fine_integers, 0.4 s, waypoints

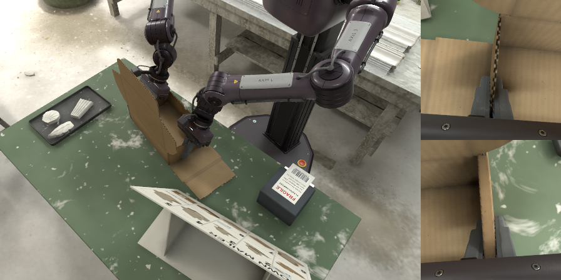R 591 -162 845, 47 -1 -88, -1 -100 0, 9. L 597 77 839, 50 0 -87, 1 -100 0, 3. Base. Camera 904 566 1690, -39 -45 -80, -78 62 3
59085,-16214,84465,30427,-132,7670,928,59678,7742,83914,30326,94,8136,251,0,0,0

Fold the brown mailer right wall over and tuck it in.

59015,-16368,82321,30159,69,7537,2428,59562,7834,82765,30379,109,8179,5,4,1,4
